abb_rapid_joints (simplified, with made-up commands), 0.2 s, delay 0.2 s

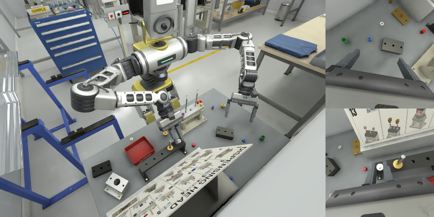R joints 115 49 -126 136 -136 69 101, 438 -177 102, 67 -1 -74, -1 -100 0, 19. L joints 94 55 -102 105 -87 46 -5, 510 158 84, 35 -46 -82, -80 -60 0, 109. Torso joints 337. Base. Camera 722 -428 714, -58 36 -73, 57 82 -5
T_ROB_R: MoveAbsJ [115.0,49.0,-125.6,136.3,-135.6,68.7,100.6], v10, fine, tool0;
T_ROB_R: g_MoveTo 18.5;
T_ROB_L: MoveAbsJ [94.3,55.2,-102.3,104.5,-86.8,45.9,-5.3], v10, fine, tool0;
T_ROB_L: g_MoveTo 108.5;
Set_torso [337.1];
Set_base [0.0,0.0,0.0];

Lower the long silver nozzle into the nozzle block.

T_ROB_R: MoveAbsJ [122.4,50.5,-122.4,136.8,-125.2,69.4,95.3], v150, fine, tool0;
T_ROB_R: g_MoveTo 0.0;
T_ROB_L: MoveAbsJ [94.2,55.1,-102.4,104.5,-86.9,45.8,-5.2], v10, fine, tool0;
Set_torso [338.3];
